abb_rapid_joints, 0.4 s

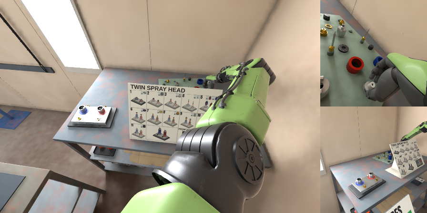R joints -57 86 43 27 115, 239 -785 878, 0 0 -100, 82 -58 0, 26, tips 15 26 125, 24 67 125, 6 67 125, -10 40 66. Torso joints 719. Base. Head -52 50. Camera 97 -61 1470, 40 -51 -77, -79 -61 0
MoveAbsJ [-57.0,86.0,42.7,26.8,114.9], vmax, fine, tool0;
g_MoveTo 25.8;
Set_thumb [15.3,26.4,124.7];
Set_index [23.6,67.4,125.5];
Set_middle [6.4,67.0,124.8];
Set_ring [-9.8,40.3,65.9];
Set_torso [718.9];
Set_base [0.0,0.0,0.0];
Set_head [-52.1,50.0];

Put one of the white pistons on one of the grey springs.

g_MoveTo 12.7;
Set_thumb [15.4,34.3,124.8];
Set_index [23.6,60.3,125.5];
Set_middle [6.4,60.7,125.3];
Set_ring [-9.8,40.3,66.0];
